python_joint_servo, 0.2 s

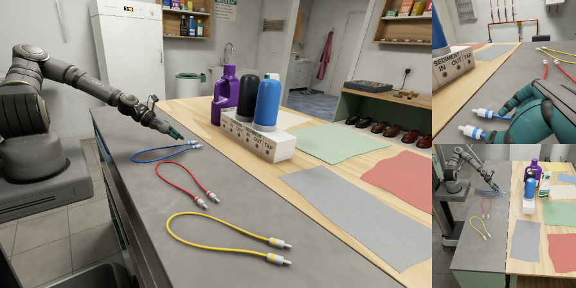R joints 90 -65 106 129 10 12 139, 494 9 908, 77 -2 -64, -2 -100 0, 15, tips 12 20 105, 13 58 105, 5 37 63. Torso joints 530. Base. Camera 164 -713 1248, 52 74 -42, 83 -55 5
arm.servo_j([1.565, -1.133, 1.842, 2.257, 0.167, 0.208, 2.420])
arm.gripper.move(0.015)
arm.move_thumb(0.012, 0.020, 0.105)
arm.move_index(0.013, 0.058, 0.105)
arm.move_middle(0.005, 0.037, 0.063)
torso.move(0.530)
base.move(0.000, 0.000, 0.000)

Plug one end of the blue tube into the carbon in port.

arm.servo_j([1.584, -1.141, 1.854, 2.240, 0.170, 0.205, 2.422])
arm.move_thumb(0.012, 0.019, 0.105)
arm.move_index(0.013, 0.059, 0.105)
arm.move_middle(0.005, 0.036, 0.062)
